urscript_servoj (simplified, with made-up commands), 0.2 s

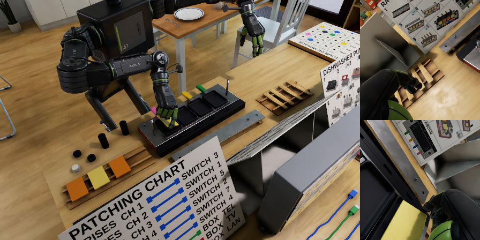R joints 101 37 -105 117 57 -99 86, 470 -197 83, -9 -36 -93, 97 -24 0, 50, tips 15 2 125, 15 90 126, 6 45 63, -10 43 56, -22 42 51. L joints 90 65 -74 97 86 -69 10, 534 308 174, 0 0 -100, -92 40 0, 88, tips 15 5 124, 24 -98 125, 6 -99 125, -10 -40 66, -21 -39 59. Torso joints 406. Base. Camera 980 -653 767, -48 51 -71, 76 65 -5
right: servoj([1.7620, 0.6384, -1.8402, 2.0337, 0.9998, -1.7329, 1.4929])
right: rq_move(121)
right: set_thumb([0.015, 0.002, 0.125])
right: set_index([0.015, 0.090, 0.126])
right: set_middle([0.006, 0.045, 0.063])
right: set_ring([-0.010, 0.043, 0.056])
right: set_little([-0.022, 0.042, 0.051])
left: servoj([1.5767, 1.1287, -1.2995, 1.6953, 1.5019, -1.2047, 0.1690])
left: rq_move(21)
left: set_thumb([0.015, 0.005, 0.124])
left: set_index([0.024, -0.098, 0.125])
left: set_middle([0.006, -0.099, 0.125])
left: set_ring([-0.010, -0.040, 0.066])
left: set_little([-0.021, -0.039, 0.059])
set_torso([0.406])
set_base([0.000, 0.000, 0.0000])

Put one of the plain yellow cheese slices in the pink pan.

right: servoj([1.7381, 0.6765, -1.8302, 2.0422, 0.9850, -1.6805, 1.5004])
right: rq_move(162)
right: set_thumb([0.015, 0.018, 0.125])
right: set_index([0.016, 0.074, 0.126])
right: set_middle([0.006, 0.044, 0.063])
right: set_ring([-0.011, 0.043, 0.055])
right: set_little([-0.021, 0.041, 0.052])
left: servoj([1.5903, 1.1311, -1.3160, 1.6955, 1.5067, -1.1989, 0.1702])
left: set_index([0.024, -0.098, 0.126])
left: set_middle([0.006, -0.098, 0.125])
left: set_little([-0.022, -0.039, 0.059])
set_base([0.000, 0.000, -0.0001])
